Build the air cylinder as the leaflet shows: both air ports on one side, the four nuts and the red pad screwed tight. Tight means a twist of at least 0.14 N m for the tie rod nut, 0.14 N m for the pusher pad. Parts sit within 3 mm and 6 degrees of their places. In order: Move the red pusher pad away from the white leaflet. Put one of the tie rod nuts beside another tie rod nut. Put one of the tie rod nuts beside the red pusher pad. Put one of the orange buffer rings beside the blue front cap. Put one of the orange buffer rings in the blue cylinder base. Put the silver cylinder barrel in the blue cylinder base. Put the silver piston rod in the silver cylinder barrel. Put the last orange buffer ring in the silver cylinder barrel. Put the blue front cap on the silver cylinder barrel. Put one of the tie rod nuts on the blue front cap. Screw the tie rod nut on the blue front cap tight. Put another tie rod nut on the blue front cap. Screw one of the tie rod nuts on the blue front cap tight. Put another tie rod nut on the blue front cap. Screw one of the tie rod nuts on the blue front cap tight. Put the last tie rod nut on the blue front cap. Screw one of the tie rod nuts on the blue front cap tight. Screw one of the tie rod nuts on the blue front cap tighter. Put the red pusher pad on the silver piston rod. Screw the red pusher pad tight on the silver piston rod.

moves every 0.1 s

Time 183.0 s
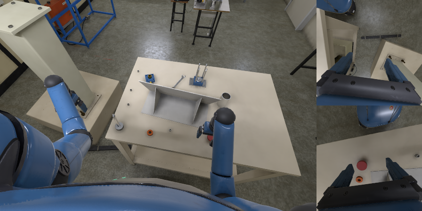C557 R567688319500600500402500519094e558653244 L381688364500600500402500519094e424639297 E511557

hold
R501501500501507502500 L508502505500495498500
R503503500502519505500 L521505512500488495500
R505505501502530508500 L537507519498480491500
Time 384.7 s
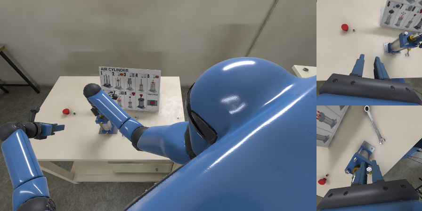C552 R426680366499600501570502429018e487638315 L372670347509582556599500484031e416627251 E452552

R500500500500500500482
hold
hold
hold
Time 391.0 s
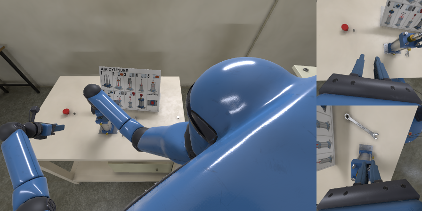C552 R427681365499600501529501404012e487638314 L372670347509582556599500484031e416627251 E452552

R501500495500558500500
R500500495499558500500
R499500495499558500500
R498499496500558500500
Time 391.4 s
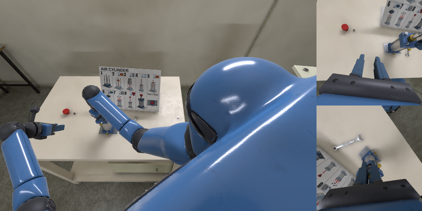C552 R426681363500600501443501418012e487639313 L372670347509582556599500484031e416627251 E452552

R498499496500558500500
R497499497499558500500
R497499498499558500500
R497499499500558500500
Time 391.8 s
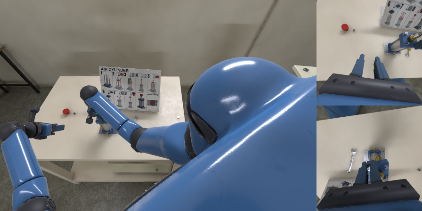C552 R425681362501600500400501504012e486638313 L372670347509582556599500484031e416627251 E452552

R497499500500558500500
R497499501500558500500
R498499501500545500500
R500499500500521500500
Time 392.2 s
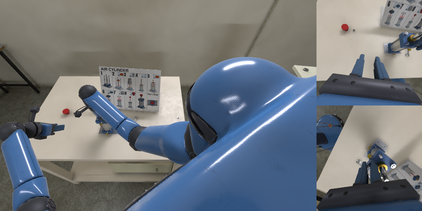C552 R423681363501600499429501570012e485636314 L372670347509582556599500484031e416627251 E452552

hold
hold
R501499499500500500515
R501499499500500500506
hold
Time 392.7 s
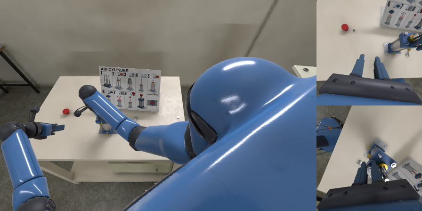C552 R423681363501600499430501571022e485636314 L372670347509582556599500484031e416627251 E452552

hold
R500500499500497500500
R497500494500487500500
R496500489500474500500
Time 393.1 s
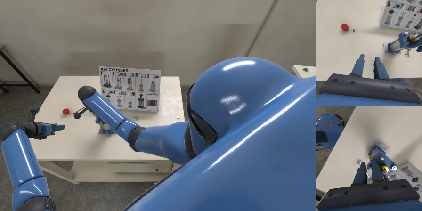C552 R422681361501600500420501561018e484637314 L372670347509582556599500484031e416627251 E452552

R501499488500459500500
R507499491500448500500
R512500496500443500500
R514500500500442500500
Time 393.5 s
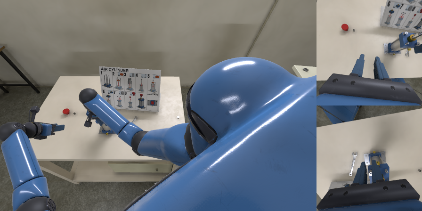C552 R426681358501600501401501485018e487639311 L372670347509582556599500484031e416627252 E452552

R513500504500442500500
R511500507500442500500
R509500509500442499500
R507500510500442499500
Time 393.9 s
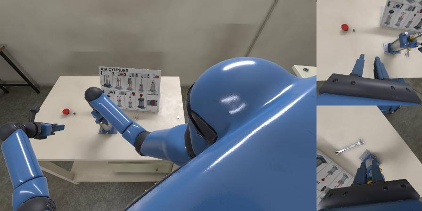C552 R430681361500600501450501414018e490641311 L372670347509582556599500484031e416627251 E452552

R505499512500442500500
R502499513500442500500
R497500512500442500500
R493500509500444500500
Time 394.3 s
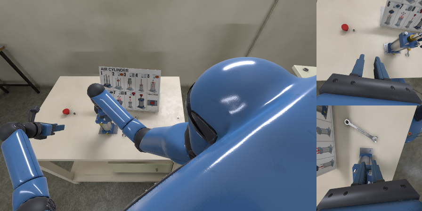C552 R430681366499600501525501403018e489639314 L372670347509582556599500484031e416628252 E452552

R489499503500454500500
R487499497501467500500
R492500496501483500500
R498500497500495500500
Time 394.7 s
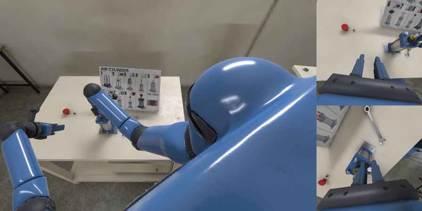C552 R426681366499600501570501429018e487637315 L372670347509582556599500484031e416627251 E452552

R500499499
hold
hold
hold
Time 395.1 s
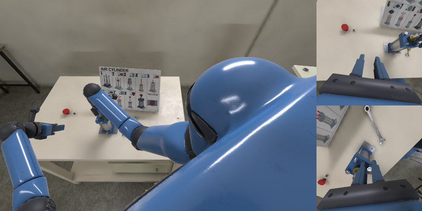C552 R426681366499600501570501429018e486637315 L372670347509582556599500484031e416627251 E452552

R500500500500500500482
hold
hold
hold
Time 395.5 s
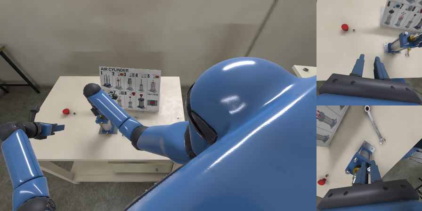C552 R426681366499600501570501429013e487637315 L372670347509582556599500484031e416627251 E452552

hold
hold
R501499499500514500500
R502499497500537500500
R502499496500553500500
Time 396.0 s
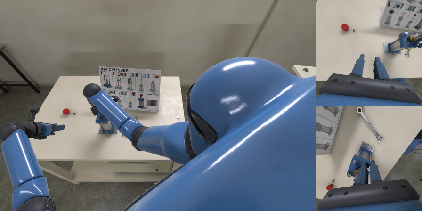C552 R426681366499600501557501418012e487638315 L372670347509582556599500484031e416627251 E452552

R501499495500557500500
R501499495500558500500
R500499495500558500500
R499499496500558500500
